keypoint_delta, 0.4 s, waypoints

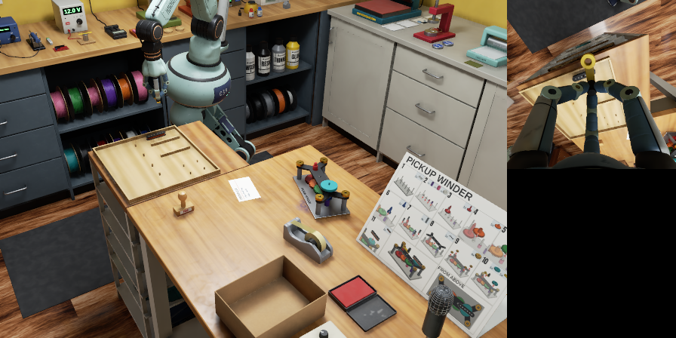R -362 859 1769, 2 100 0, 95 -2 -32, 10, tips 0 -12 145, 12 7 146, -11 7 145. Base. Camera 1824, 0 56 83, 100 -1 0

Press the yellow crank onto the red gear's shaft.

R499501499510499497491499503t500515491i481490488m516490490 B513521501
